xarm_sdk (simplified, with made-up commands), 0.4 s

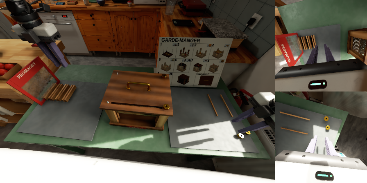R 345 -430 89, 0 1 -100, -99 -14 0, 36. L 506 411 237, 0 0 -100, -1 -100 0, 27. Base. Head 6 53. Camera 144 7 545, 60 6 -80, 10 -99 0
right.set_servo_cartesian([344.6, -429.7, 89.0, -179.8, 0.5, -82.0])
right.set_gripper_position(236)
left.set_servo_cartesian([506.2, 411.2, 237.3, 179.8, -0.3, -0.5])
left.set_gripper_position(180)
base.move(0.0, 0.0, 0.0)
head.move(5.7, 52.7)

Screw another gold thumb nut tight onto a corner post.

right.set_servo_cartesian([323.1, -474.8, 51.7, -179.4, 0.2, -69.1])
